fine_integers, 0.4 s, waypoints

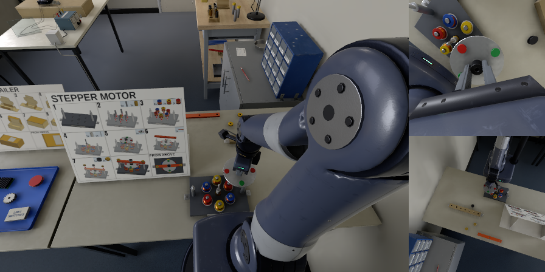R 308 3 165, -1 -1 -100, 92 -40 -1, 25. Base. Head -3 53. Camera 14 149 758, 60 -4 -80, -6 -100 0
30803,301,16536,-26279,-17212,179,2523,0,0,0,-608,9239

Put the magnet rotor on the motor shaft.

27816,7080,16019,-25992,-17593,176,1548,-3,-1,0,-592,9238
